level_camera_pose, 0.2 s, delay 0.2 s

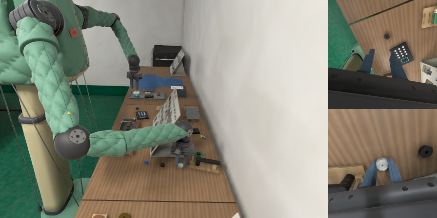R 110 729 888, 0 100 0, -99 0 11, 26. L -209 563 1578, 0 100 0, 85 0 -52, 36. Base. Camera 745, 1 42 91, 100 -3 0
R528682472500600500401500511026 L448641644500600500585500448036 B500500500

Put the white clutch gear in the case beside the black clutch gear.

R529674467500600500401500511000
